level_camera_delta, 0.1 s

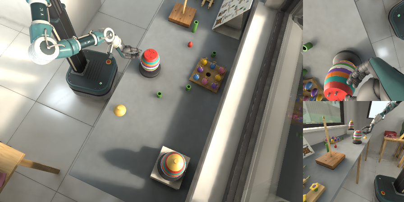R -34 1099 729, 96 26 5, -26 97 0, 19, tips 13 21 124, 24 55 125, 5 56 124, -10 43 56, -20 42 51. Base. Camera 2061, 3 93 38, 100 -4 0

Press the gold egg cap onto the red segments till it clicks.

R498500500500500500501t500500501i500500500m500500501r500500500l499499500 B500500500
